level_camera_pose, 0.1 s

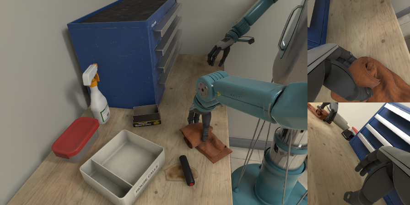R 275 451 943, -33 92 -21, -78 -39 -49, 51, tips 15 14 124, 21 79 125, 4 79 125. L 111 489 498, -2 97 -25, 27 -24 -93, 44, tips 15 -18 125, 21 -79 126, 4 -73 125. Base. Camera 512, -5 57 82, 100 9 0
R569613486467592479422461451051t500500500i500500500m500500500 L528622375498597475527476407044t500500500i500500500m500500500 B500500500

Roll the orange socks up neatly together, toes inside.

Rt500499500i500500501 L528622375500594467526468409025t500490500i500512500m500512500
